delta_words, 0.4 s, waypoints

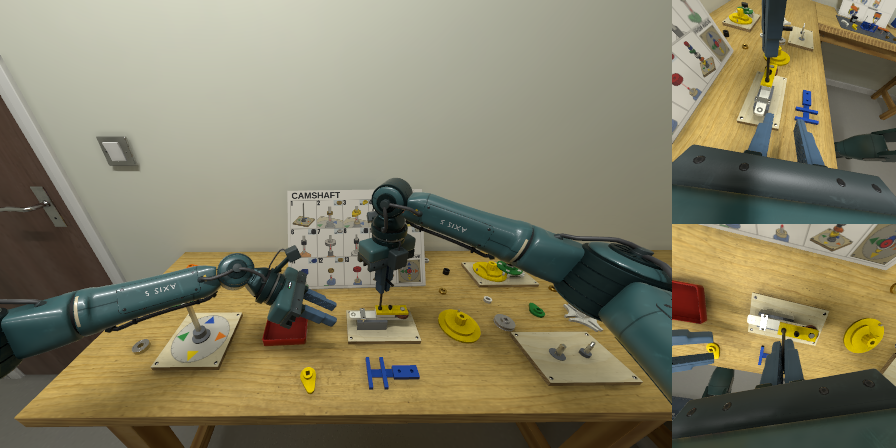R 105 353 381, 1 100 -2, 89 0 45, 4. L -13 386 337, 85 53 1, 1 0 -100, 30. Base. Camera 1311, 0 46 89, 100 0 0

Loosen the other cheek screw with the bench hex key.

R down 5 tipaway 0 close 4 L right 0 B500500500
